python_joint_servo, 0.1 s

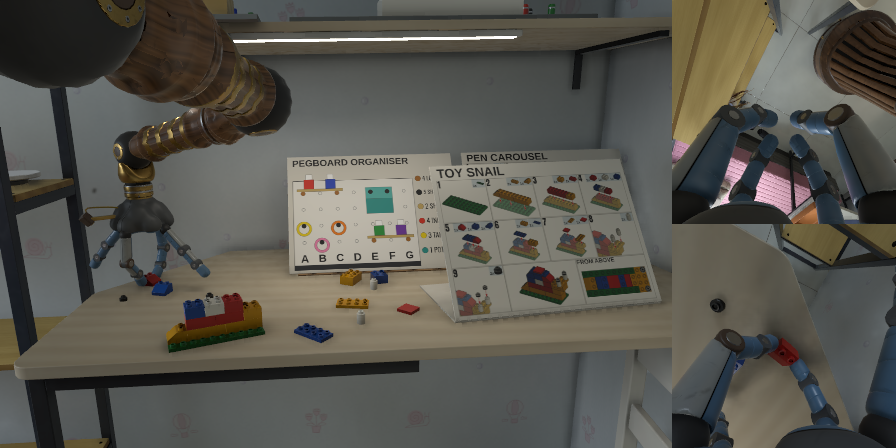R joints 5 83 -100 70 87 -78 72, 733 115 21, 0 0 -100, 99 -12 0, 29, tips 0 -24 179, 146 0 157, 0 25 179, -146 0 158. L joints 95 91 -69 140 -74 102 -44, 387 428 295, 0 0 -100, 0 -100 0, 30, tips 0 25 178, 25 0 178, 0 -25 178, -25 0 178. Torso joints 380. Camera -227 -487 374, 96 17 -23, 17 -99 -2
right.servo_j([0.084, 1.446, -1.748, 1.213, 1.512, -1.363, 1.264])
right.gripper.move(0.029)
right.move_thumb(0.000, -0.024, 0.179)
right.move_index(0.146, 0.000, 0.157)
right.move_middle(0.000, 0.025, 0.179)
right.move_ring(-0.146, 0.000, 0.158)
left.servo_j([1.665, 1.593, -1.212, 2.446, -1.284, 1.780, -0.760])
left.gripper.move(0.030)
left.move_thumb(0.000, 0.025, 0.178)
left.move_index(0.025, 0.000, 0.178)
left.move_middle(0.000, -0.025, 0.178)
left.move_ring(-0.025, 0.000, 0.178)
torso.move(0.380)

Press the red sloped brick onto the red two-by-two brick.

right.servo_j([0.085, 1.444, -1.748, 1.214, 1.510, -1.363, 1.264])
right.gripper.move(0.013)
right.move_thumb(0.000, -0.019, 0.176)
right.move_index(0.144, 0.000, 0.159)
right.move_middle(0.000, 0.016, 0.174)
right.move_ring(-0.145, 0.000, 0.159)
left.move_ring(-0.025, 0.000, 0.179)
